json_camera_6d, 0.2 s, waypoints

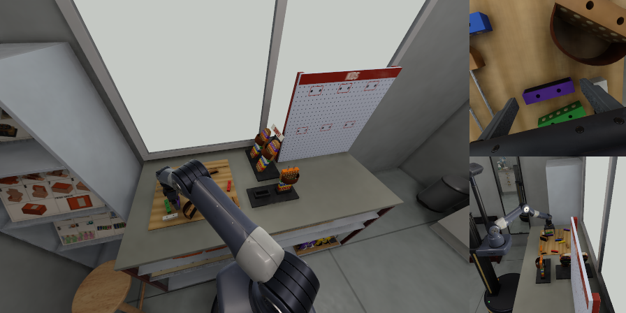R -332 250 902, 0 73 68, 30 65 -70, 98. Base. Head -12 43. Camera 843, 0 -73 -68
{"arm": {"position": [-0.332, 0.250, 0.902], "rotation": [0.953, -0.206, 0.221, 0.302, 0.651, -0.696], "gripper": 0.098}, "base": [0.000, 0.000, 0.000], "head": [-0.205, 0.749]}

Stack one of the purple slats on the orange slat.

{"arm": {"position": [-0.332, 0.264, 0.919], "rotation": [0.953, -0.211, 0.217, 0.302, 0.651, -0.696], "gripper": 0.098}, "base": [0.000, -0.001, 0.000], "head": [-0.204, 0.749]}
